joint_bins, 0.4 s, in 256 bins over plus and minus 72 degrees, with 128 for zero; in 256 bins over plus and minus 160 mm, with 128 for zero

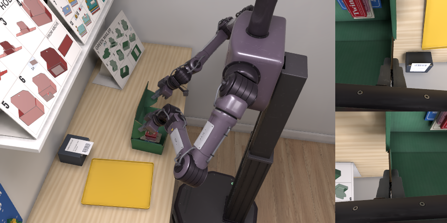R joints 24 49 -74 114 4 -58 68, 453 -116 166, 64 8 -77, -15 99 -2, 2. L joints 24 47 -76 115 11 -62 65, 445 107 167, 64 -5 -77, 10 99 2, 2. Torso joints 920. Base. Camera 121 1046 1349, 15 -67 -73, -96 -27 5

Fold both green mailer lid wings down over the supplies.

146 111 77 116 215 122 103 0 157 105 66 112 216 117 111 0 128 128 128 128
